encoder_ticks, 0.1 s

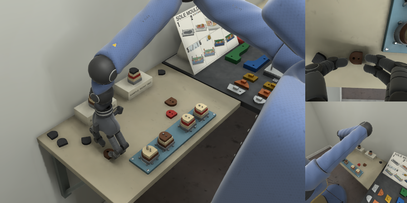R joints 105 3 -111 106 -67 9 9, 612 165 28, -1 0 -100, -100 -6 1, 41, tips 0 -33 159, 15 31 160, -15 31 160. Torso joints 630. Base. Camera -119 675 967, 55 -55 -63, -71 -71 1
3240,2086,789,3258,1285,2153,2146,41,0,-33,159,15,31,160,-15,31,160,630,0,0,2048

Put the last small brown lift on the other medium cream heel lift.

3238,2086,788,3259,1286,2150,2146,42,0,-33,159,15,30,160,-15,30,160,630,0,0,2048
